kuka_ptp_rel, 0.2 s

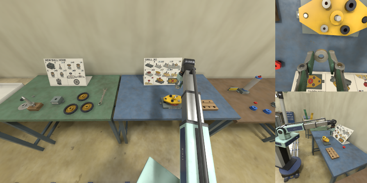R joints -20 103 151 151 0 -102 -20, 748 259 154, 1 0 -100, -65 76 0, 30. Torso joints 574. Base. Camera 22 216 716, 58 40 -71, 56 -83 0

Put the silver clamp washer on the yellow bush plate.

PTP_REL {A1 -0.50, A2 0.49, A3 -14.4, A4 -14.4, A5 -0.14, A6 -0.84, A7 3.23}
GRIP(21.2)
